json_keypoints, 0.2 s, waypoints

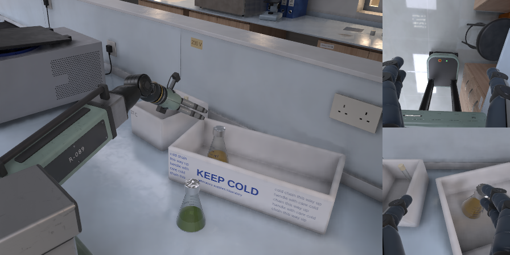R 212 -805 224, 7 -83 -56, -100 -9 0, 110, tips 0 -64 146, 12 63 147, -12 63 147. L 557 -25 304, 1 0 -100, 0 -100 0, 126, tips 0 75 145, 12 -74 147, -12 -74 147. Camera -532 -91 718, 62 -62 -48, -69 -72 2
{"right": {"points": [203.5, -705.6, 290.2, 276.9, -799.5, 223.6, 147.0, -810.6, 223.7], "thumb": [0.0, -64.4, 145.6], "index": [11.5, 62.9, 147.0], "middle": [-11.5, 63.2, 146.6]}, "left": {"points": [556.5, -24.5, 424.3, 557.3, -97.6, 304.3, 557.4, 48.5, 304.3], "thumb": [0.0, 75.2, 145.4], "index": [11.5, -74.1, 146.5], "middle": [-11.5, -74.1, 146.5]}}

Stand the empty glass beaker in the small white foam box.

{"right": {"points": [266.2, -689.2, 281.9, 346.5, -774.9, 212.0, 217.4, -796.3, 212.3], "thumb": [0.0, -64.6, 146.2], "index": [11.5, 63.5, 146.8], "middle": [-11.5, 63.2, 146.5]}, "left": {"points": [556.7, -24.6, 424.2, 557.4, -97.8, 304.3, 557.5, 48.3, 304.2]}}
